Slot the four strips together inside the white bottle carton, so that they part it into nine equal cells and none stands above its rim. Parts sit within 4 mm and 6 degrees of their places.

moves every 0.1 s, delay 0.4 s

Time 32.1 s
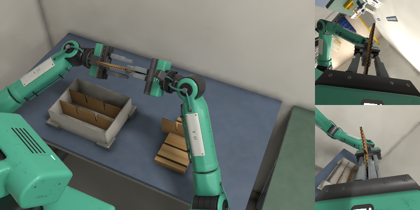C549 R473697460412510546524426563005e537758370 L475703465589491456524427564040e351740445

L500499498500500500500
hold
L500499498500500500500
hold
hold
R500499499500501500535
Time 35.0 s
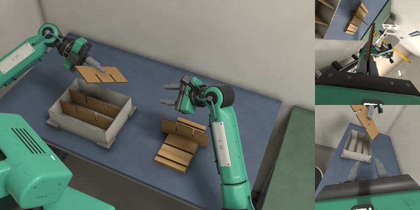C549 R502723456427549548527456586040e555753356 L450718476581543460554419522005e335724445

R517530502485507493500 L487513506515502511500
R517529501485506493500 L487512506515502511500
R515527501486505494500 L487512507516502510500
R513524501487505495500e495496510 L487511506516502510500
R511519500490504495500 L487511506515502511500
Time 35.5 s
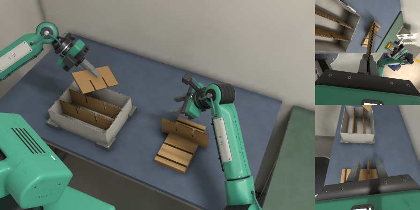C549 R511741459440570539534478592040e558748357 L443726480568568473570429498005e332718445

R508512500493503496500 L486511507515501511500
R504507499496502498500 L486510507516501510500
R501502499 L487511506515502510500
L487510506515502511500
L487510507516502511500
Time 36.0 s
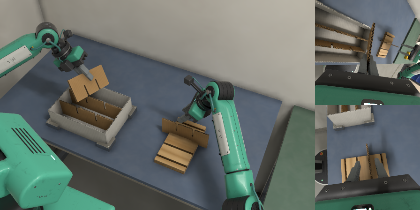C549 R519755460452584524541497591040e558745361 L436734484552585493582448477005e329714444

L487510507516502511500
L487509507515501510500
L488512506513501509500
L490519505511501508500
L494522503508501505500
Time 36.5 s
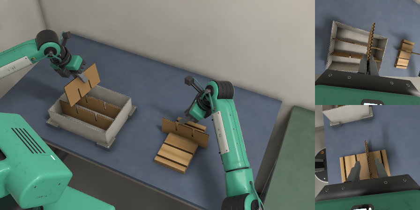C549 R520757460454586522543500590040e558745361 L428740488534592518589474462005e326712443

L497519501
L499512499501500501500
L500505499
hold
hold
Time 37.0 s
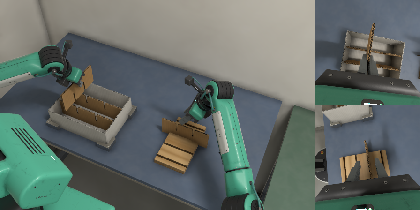C549 R520757460454586522543500590040e558745361 L423749492521590538590498457005e324713442

hold
L500503500
L500508501500500501500
L500509501
L500507500
L501505500
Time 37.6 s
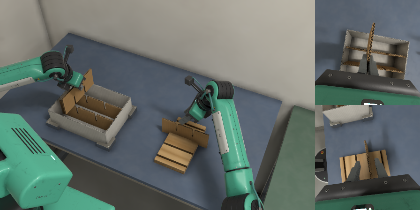C549 R520757460454586522543500590040e558745361 L422753492520590539590499457005e324714441

L501504501
L501505500502500499500
L500507498504500498500
L499511496504500498500
R500501498 L499515496503500499500
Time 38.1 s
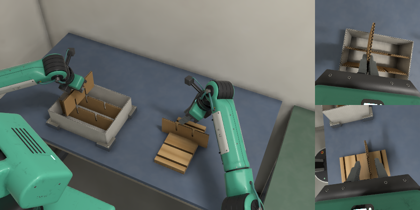C549 R520757460454586522543500590040e558745361 L422757493519590539590500457005e324716441

R500509498 L500517498
R500518499 L500517499
R500526499500499500500 L501515499
R500530498 L500514499
R500528498 L500515499
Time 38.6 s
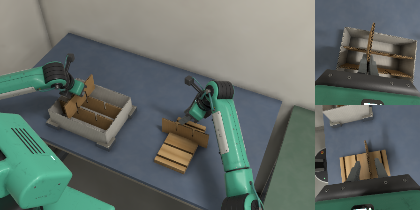C549 R520757460454586522543500590040e558745361 L422763492521588543590500457005e323718440

R501521499 L500516499e502504500
R501515499 L500515498
R500510499500500500460 L500510499
L500507499
L500505499
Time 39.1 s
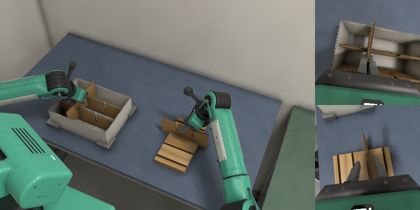C549 R520771460453586521542500591040e556750358 L422772492521588543590500457005e323722439

L500503499
hold
hold
hold
hold
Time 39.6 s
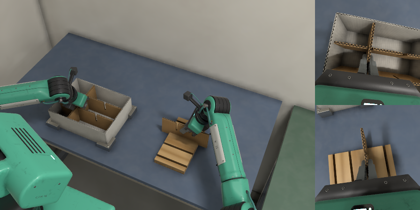C549 R520776460453586521542500591005e556751357 L422778492521588543590500457005e323724438

R500492499 L501499499501500499519
R500484499 L500498499
R500475499e501493506 L500490498
R500468498e501491508 L500480498500500500500
R500461498 L500468499
R499458499 L500459499500500500532
R496455500503499501500 L502455497498500499500
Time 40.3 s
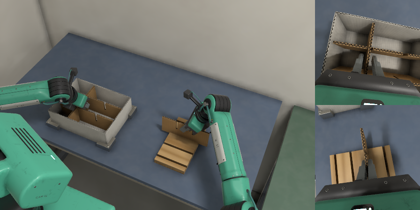C549 R520773460454586521542500591005e556750358 L422778492521588544590500457024e323724438

R491456500506498502500 L505456496495500497500e504484506
R487461499509497504500 L509466495490500494500
R481468499511495505500 L513479493486499491500
R479474500513494506500e494509501 L515486492485499490500
R478477501513494506500 L514488492485500490500
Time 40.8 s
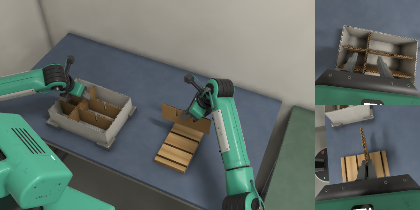C549 R519752460453585523541499591005e558743362 L423761492522588542590498457056e322718439

R479478500514495506500 L514488492484500490500
R479477499514495506500 L515487491484499490500
R479478499513494506500 L515487491485499490500
R479477500513494506500 L515486492485499490500
R478477500514495507500 L514487492485500490500
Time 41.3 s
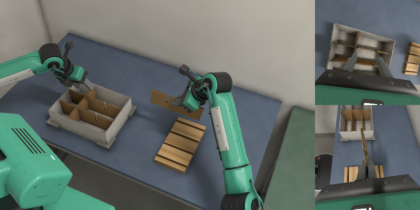C549 R510736461443575535534483592005e557744363 L429749489536591521588474461056e325715442

R479478499514495507500 L514487492485500490500
R480477498513495506500 L514486492485499490500
R479477498513494506500 L515486492485499490500
R479477499514494506500 L515486492485499490500
R479477499514495506500e484511507 L514486492485499490500
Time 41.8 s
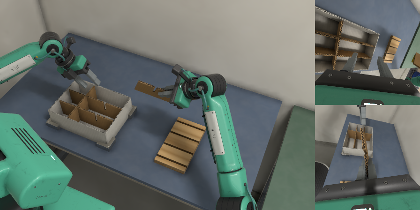C549 R498723461432557545528463589005e554748363 L437742485553585495581448474056e329717444

R479476498514495506500e482510508 L514485492484500490500
R479477497513495506500 L514484492484500490500
R480477497513495506500 L514484493485499490500
R481478497513495506500 L514485493485499490500
R483481498511495505500 L514484493485499490500
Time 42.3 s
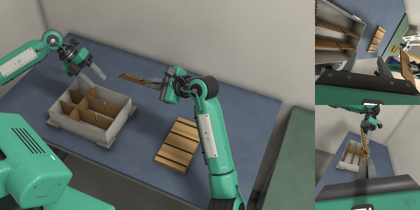C549 R486711461421537550524445580005e547753365 L445735482568569474570429493056e334722445

R486484498509496504500 L514485493485499490500
R490488498507497503500 L514484493485500490500
R494492498505498502500 L514484493485500490500
R498496498 L514483493484499490500
R500498498501500501500 L513484494484499490500
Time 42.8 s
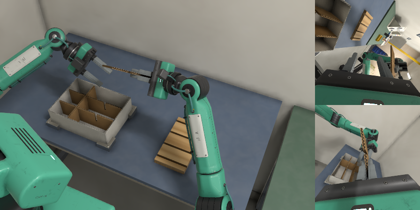C549 R476700460414517548524430567005e539757369 L452727479579545458555418517056e339727445

L513483495485499490500
R500499498 L513483494485499490500
L512485495487499491500
L510488495488500492500
L507490496491500494500
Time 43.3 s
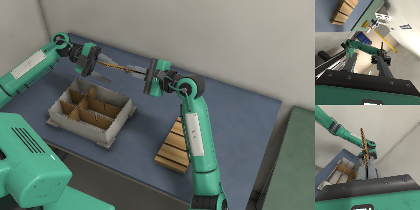C549 R473697460412510546524426563005e536758370 L460719476586516451539418542056e345735445

L504493497494499496500
L502495498
hold
hold
hold
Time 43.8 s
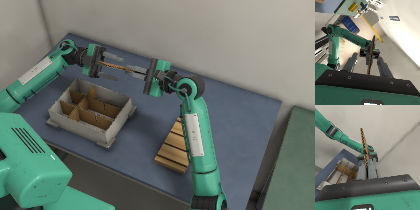C549 R472697460412510546525426562005e536758370 L465712475587491451526425561056e350742443

L501493494500500500484
L502486488
L505482484499500500500
L510482482
L515486484
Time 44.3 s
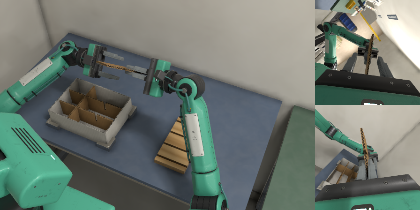C549 R472697460412510546525426562005e536758370 L466711474587488452525426563056e350743443

L518492487
L515496490
L510498493
hold
L501499497
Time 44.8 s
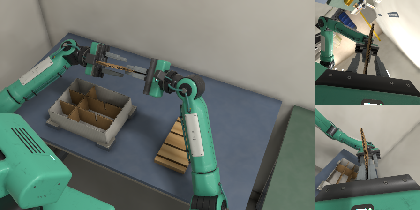C549 R472696460412510546525426562005e536758370 L471703467587487452525427564040e350741444

L500499498500500500460
hold
hold
hold
hold
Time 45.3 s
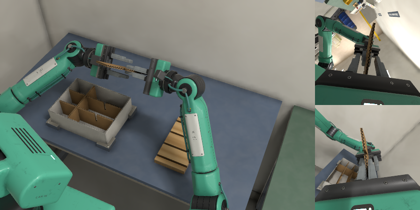C549 R472696460412510546525426562005e536758370 L474703465587487452525427564040e353741444

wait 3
R500499499500500500535
hold
hold
R500499498
hold
hold
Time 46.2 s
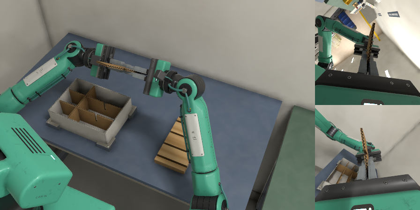C549 R472697460412510546525426562005e536758370 L475703465587487452524427564005e353741444

R505498496 L496499501
R513497492 L488501506
R524497486 L478503511501500500500
R534497481499500499500e517501486 L469506516503500501500
R541500481496502498500e522497484 L471509514507500504500
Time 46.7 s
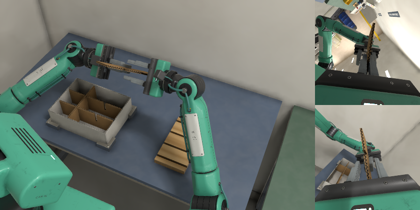C549 R473696460412510546525426563040e536758370 L474703465587487452525427564005e353741444

R543508485490504496500e527492482 L481512508512501508500
R544514489486505494500e528487483 L491514503515502511500
R542516492484506493500 L495514501516501511500
R539517494484506493500 L495514500516501511500
R538518494484506492500 L494514500515501511500
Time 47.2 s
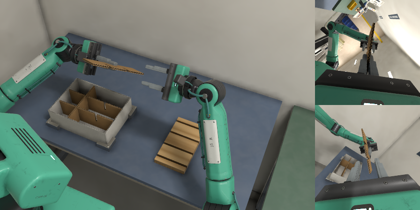C549 R489697452413514548525428565040e544758364 L461707472587494451528423558005e345739443

R538518494483507492500 L494514501516501510500
R538518494483507493500 L494514501516502510500
R539518494484507493500 L493513502516502511500
R539517494484507492500e513483495 L493512503516501511500
R539517493484506492500 L493513502515501511500
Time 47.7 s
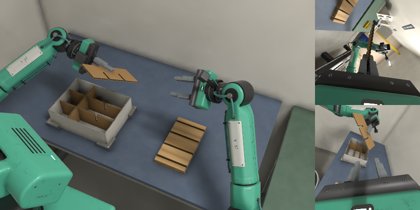C549 R512706449423540549525447581040e559750355 L458715473584526452545418534005e342730446

R538517493483506492500 L493513502515501510500
R536516493484507493500 L493513503516501510500
R533514493486506494500 L493513503516501511500
R527512494489505495500 L493512503516501511500
R519508496492503496500 L493512503516501510500
